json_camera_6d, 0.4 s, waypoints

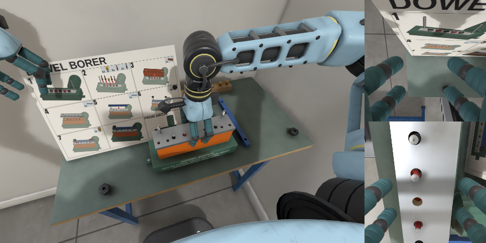R 35 23 451, 0 64 77, -29 -74 61, 67, tips 19 -42 131, 19 42 131, -19 42 131, -19 -41 131. L -362 -82 369, 0 62 79, 96 -23 18, 45, tips 19 30 131, 19 -30 131, -19 -30 131, -19 30 131. Base. Head -17 52. Camera 1295, 0 -61 -79
{"right": {"position": [0.035, 0.023, 0.451], "rotation": [-0.958, 0.222, -0.179, -0.286, -0.738, 0.611], "gripper": 0.067, "thumb": [0.019, -0.042, 0.131], "index": [0.019, 0.042, 0.131], "middle": [-0.019, 0.042, 0.131], "ring": [-0.019, -0.041, 0.131]}, "left": {"position": [-0.362, -0.082, 0.369], "rotation": [-0.292, -0.754, 0.589, 0.957, -0.230, 0.180], "gripper": 0.045, "thumb": [0.019, 0.030, 0.131], "index": [0.019, -0.030, 0.131], "middle": [-0.019, -0.030, 0.131], "ring": [-0.019, 0.030, 0.131]}, "base": [0.000, 0.000, 0.000], "head": [-0.295, 0.907]}

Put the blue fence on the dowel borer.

{"right": {"position": [0.043, -0.023, 0.427], "rotation": [-0.985, -0.133, 0.107, 0.171, -0.760, 0.628], "gripper": 0.040, "thumb": [0.019, -0.027, 0.131], "index": [0.019, 0.028, 0.131], "middle": [-0.019, 0.028, 0.131], "ring": [-0.019, -0.028, 0.131]}, "left": {"position": [-0.362, -0.082, 0.368], "rotation": [-0.292, -0.754, 0.588, 0.956, -0.230, 0.180], "gripper": 0.045, "thumb": [0.019, 0.030, 0.130], "index": [0.019, -0.031, 0.132], "middle": [-0.019, -0.031, 0.132], "ring": [-0.019, 0.031, 0.132]}, "base": [0.000, 0.000, 0.000], "head": [-0.293, 0.907]}
